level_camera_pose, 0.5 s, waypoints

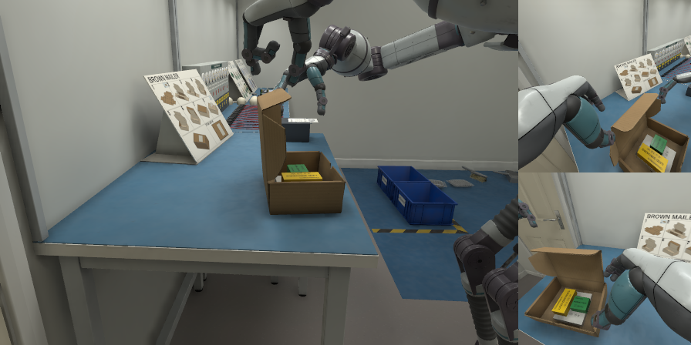R 111 146 958, -1 82 -57, -100 -1 1, 90, tips 21 2 153, 29 113 155, 6 113 155. L 26 33 670, 0 90 44, 87 22 -44, 33, tips 22 -21 154, 21 -95 155, 9 -54 93. Base. Camera 332, 0 32 95, 100 0 0
R528537490499582443400499501090t500500500i500500500m500500500 L507508418500590544587522456033t500500500i500500500m500500500 B500500500

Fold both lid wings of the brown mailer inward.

R527537490499582443400500501090i501500499m500499500 L499530413501587550577531444034
